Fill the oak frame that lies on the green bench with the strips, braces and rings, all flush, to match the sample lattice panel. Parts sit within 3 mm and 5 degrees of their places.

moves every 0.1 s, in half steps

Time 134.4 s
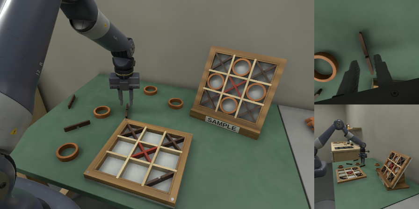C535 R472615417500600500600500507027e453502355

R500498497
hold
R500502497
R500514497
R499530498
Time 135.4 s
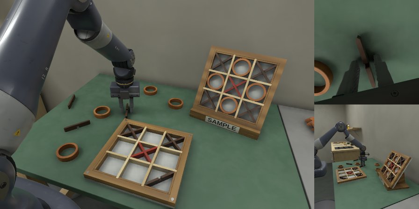C535 R472625417500600500600500507027e454507359

hold
R502498499500500500472
hold
hold
hold
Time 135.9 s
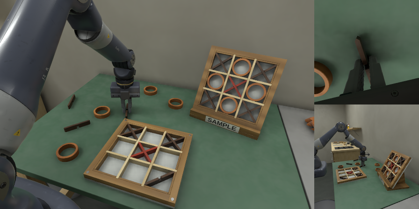C535 R472625417500600500600500507012e454508359

hold
hold
R499496498
R499484498
R499466496502502499500
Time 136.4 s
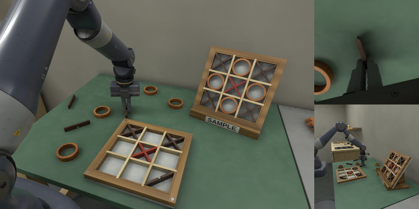C535 R472623417500600500600500507006e454507359

R500444487502506499500
R501434473501512502500
R500452450501524502500
R500478430503532500500
R500492422503536500500
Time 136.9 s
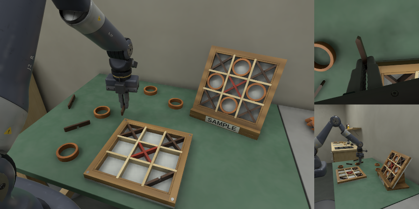C535 R472612405500600502599500486006e452495348

R500496422502536499500
R499500423502536499500
R499500420502536499500
R500498422502536499500
R500498422503536497500
